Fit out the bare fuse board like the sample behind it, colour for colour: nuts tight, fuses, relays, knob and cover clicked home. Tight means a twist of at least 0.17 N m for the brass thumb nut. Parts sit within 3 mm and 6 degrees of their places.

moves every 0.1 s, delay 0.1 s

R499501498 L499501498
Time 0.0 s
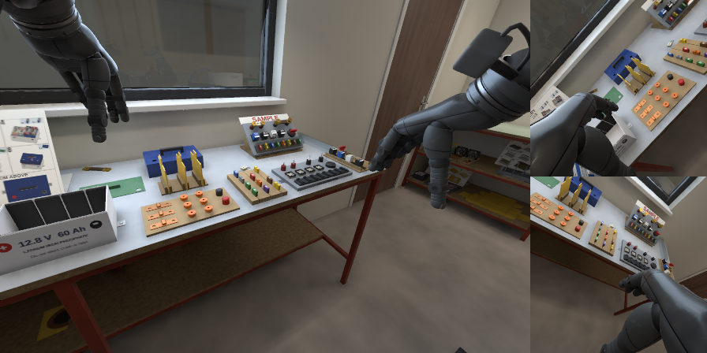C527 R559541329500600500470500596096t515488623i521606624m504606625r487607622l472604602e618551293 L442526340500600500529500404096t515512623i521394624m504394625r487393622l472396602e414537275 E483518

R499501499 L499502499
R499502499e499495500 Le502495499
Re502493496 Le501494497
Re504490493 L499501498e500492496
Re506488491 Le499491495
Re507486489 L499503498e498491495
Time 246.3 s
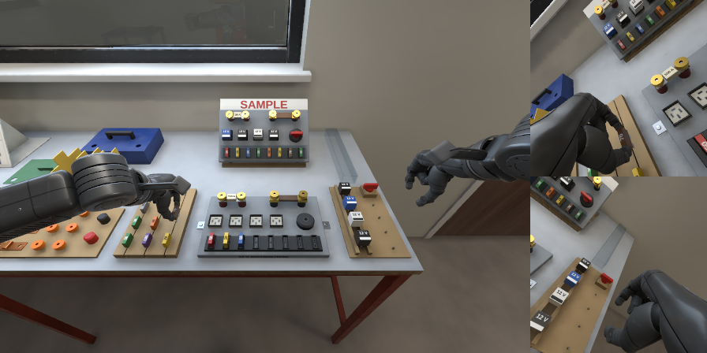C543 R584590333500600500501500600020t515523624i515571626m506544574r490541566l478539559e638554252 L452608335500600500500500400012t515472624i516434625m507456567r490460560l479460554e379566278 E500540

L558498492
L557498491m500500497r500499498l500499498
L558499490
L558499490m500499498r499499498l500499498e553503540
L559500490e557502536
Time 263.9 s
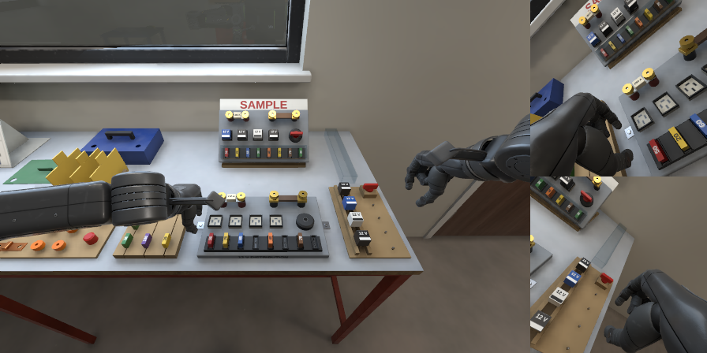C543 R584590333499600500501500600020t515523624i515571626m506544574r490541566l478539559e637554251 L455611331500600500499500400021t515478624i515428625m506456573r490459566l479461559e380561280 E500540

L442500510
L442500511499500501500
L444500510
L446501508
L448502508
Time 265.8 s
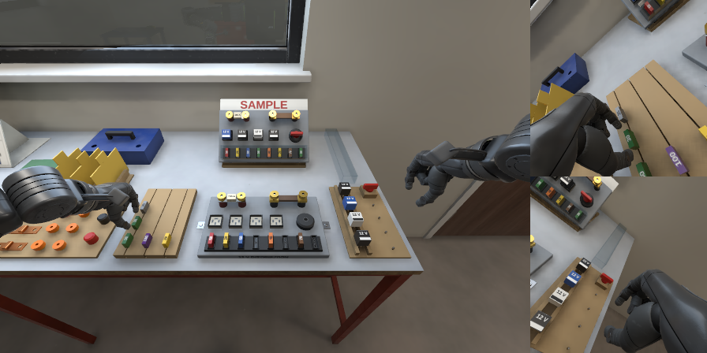C543 R584590333500600500501500600020t515523624i515571626m506544574r490541566l478539559e638554251 L417616337499600500499500400021t515478625i515428625m506456574r490459566l479461559e367560252 E500540

hold
hold
L501503500
L502507499
L502511499
L501511499500500499500
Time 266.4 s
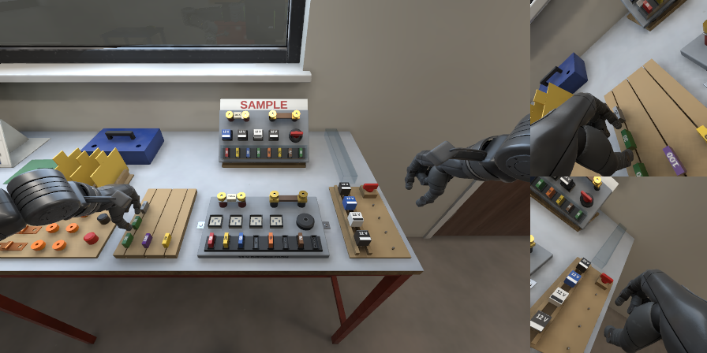C543 R584590333500600500501500600020t515523624i515571626m506544574r490541566l478539559e638554251 L418619336499600499499499400021t515478625i515428625m506456574r490459566l479461559e367561252 E500540

hold
L500502499
L501499499
Lt500496500i500502500e500496501
Lt500494500i500508500
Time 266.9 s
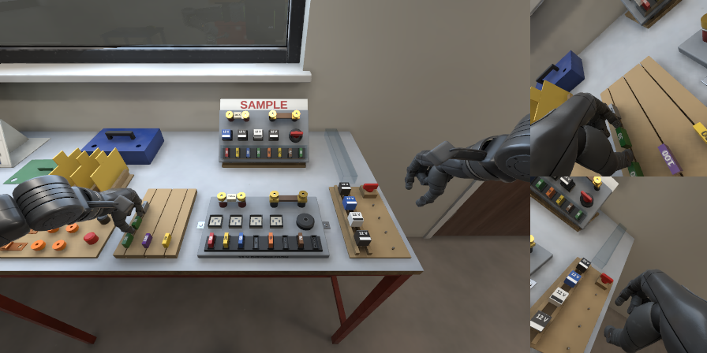C543 R584590333500600500501500600020t515523624i515571626m506544574r490541566l478539559e638554251 L418621336500600500499500400020t515477625i515429625m506456574r490459566l479461559e367561252 E500540

Lt500494500i500510500
Lt500494500i500505500
Lt501494499i501503499
Lt501486496i502510497m500500498r500500498l500500498
Lt502480493i503518494m500500497r500500497
Lt502480493i503520493l501500497
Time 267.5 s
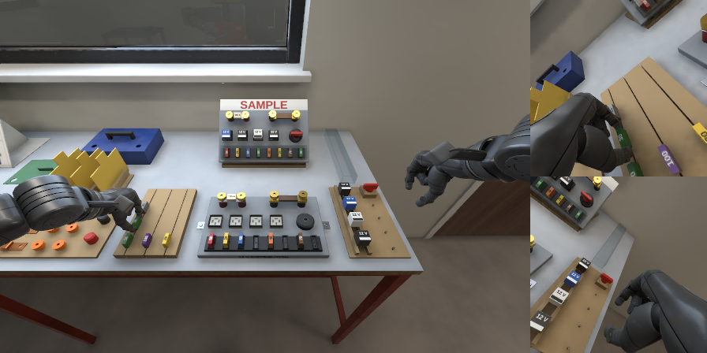C543 R584590333500600500501500600020t515523624i515571626m506544574r490541566l478539559e638554251 L418621336500600500499500400013t515472625i515433626m506456573r490459565l479461558e367560252 E500540

Lt502480494i503521493m500500497r500500497
L500499499m500500497r500500497l501499498
L500498499m500500497l501500498
L499492499m500500497r500500497l500500498
L500484500
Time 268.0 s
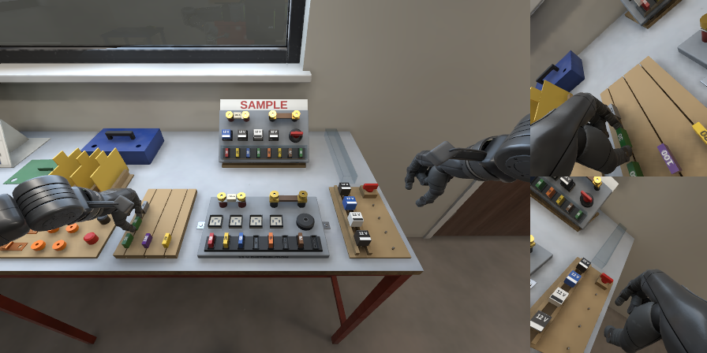C543 R584590333500600500501500600020t515523624i515571626m506544574r490541566l478539559e638554251 L418620336500600500499500400012t515472624i515434625m507456568r490460561l479460555e367560252 E500540

L503472500m500500497r500499497l500500498
L511465499
L529472495m500500497r500499498l500499498
L548485492
L558496489
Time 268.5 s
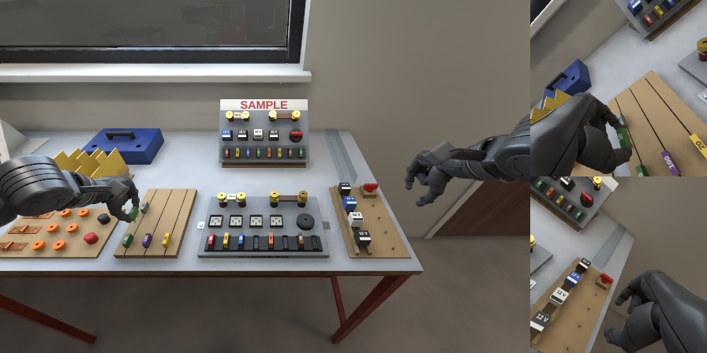C543 R584590333500600500501500600020t515523624i515571626m506544574r490541566l478539559e638554252 L425609335500600500499500400012t515472624i515434625m507456564r490459557l478460552e368559257 E500540

L559500489m500499499r500499499l500499499
L558501490e524501549
L557500492
L556499492
L556499491
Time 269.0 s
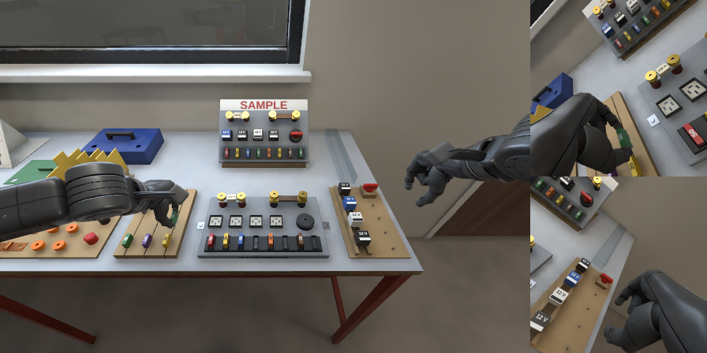C543 R584590333500600500501500600020t515523624i515571626m506544574r490541566l478539559e637554251 L452608330500600500499500400013t515472624i515434625m507455563r490458556l478459551e379560280 E500540

L557498490e544502550
L557498490e549500548
L557498489e555500545
L556500488e557502539
L553501488
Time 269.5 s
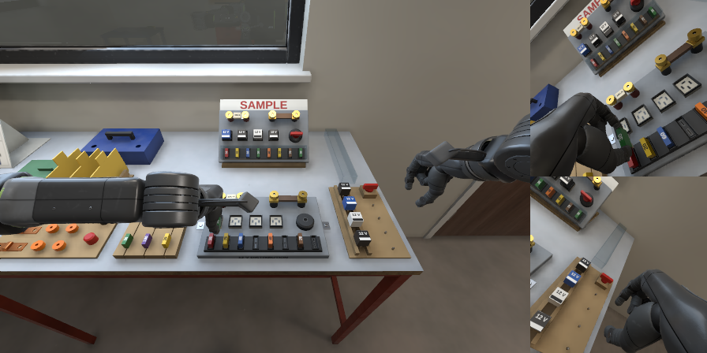C543 R584590333500600500501500600020t515523624i515571626m506544574r490541566l478539559e637554251 L480608325500600500499500400013t515472624i515434625m507455563r490458556l478459551e403561302 E500540

L547503489
L530511493
L514516496
L502516499
L498512499
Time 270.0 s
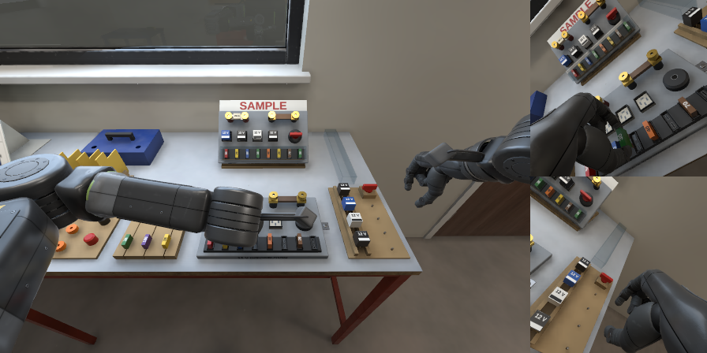C543 R583591333499600500501500600020t515523624i515571626m506544574r490541566l478539559e637554251 L496613322500600499499499400013t515472624i515434625m507455563r490458556l478459551e417566309 E500540

L498506500
hold
hold
hold
hold
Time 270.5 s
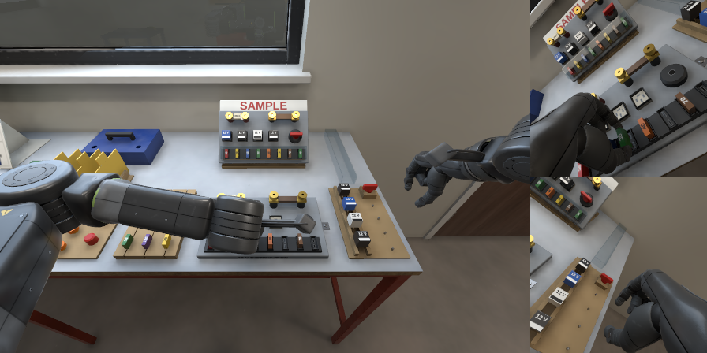C543 R584591333499600500501500600020t515523624i515571626m506544574r490541566l478539559e637554251 L496616322500600499499499400013t515472624i515434625m507455563r490458556l478459551e417567308 E500540

hold
hold
L498499499
hold
L498499499
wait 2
L499500500501500501500
L499501501
L500501502501500501500
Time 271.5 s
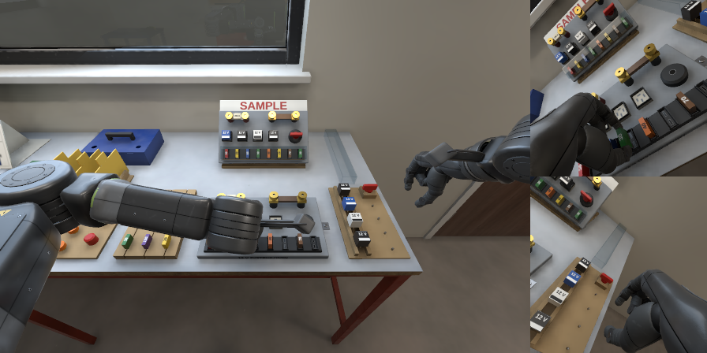C543 R584591333499600500501500600020t515523624i515571626m506544574r490541566l478539559e637554251 L496616322499600500499500400013t515472624i515434625m507455563r490458556l478459551e417567308 E500540

L500502501
L500503499
L499503499
L499503499
L499503500
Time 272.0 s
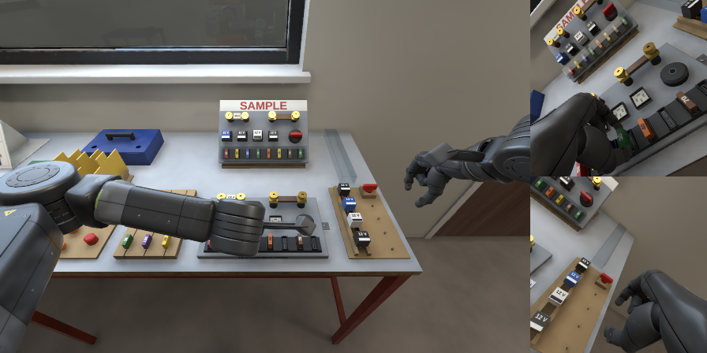C543 R584591333499600500501500600020t515523624i515571626m506544574r490541566l478539559e637554251 L496617323499600501499501400013t515472624i515434625m507455563r490458556l478459551e417567308 E500540

L499503499
L499504500
hold
hold
hold
